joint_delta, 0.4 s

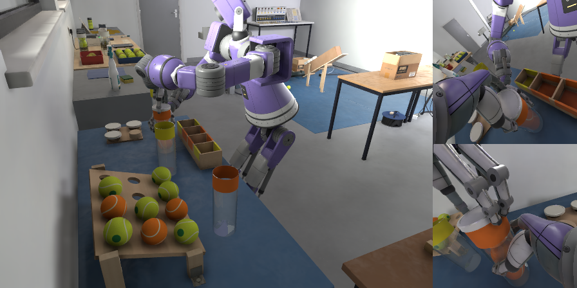R joints 43 48 -54 127 10 -41 107, 436 -17 112, 14 81 -57, 98 -19 -3, 68, tips 15 4 124, 24 87 125, 6 87 125, -10 43 56. L joints 110 29 -88 93 119 -70 -60, 435 -13 214, 0 -1 -100, 47 88 -1, 74, tips 15 -2 124, 24 -90 126, 6 -91 125, -10 -43 56. Torso joints 454. Base. Camera 699 1194 668, -35 -81 -46, -92 39 0

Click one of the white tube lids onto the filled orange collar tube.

R502500498498504499498485t501532496i498484499m499485497r500500500 L498493502488504484479506t500504500i500497500m500497500r500500500
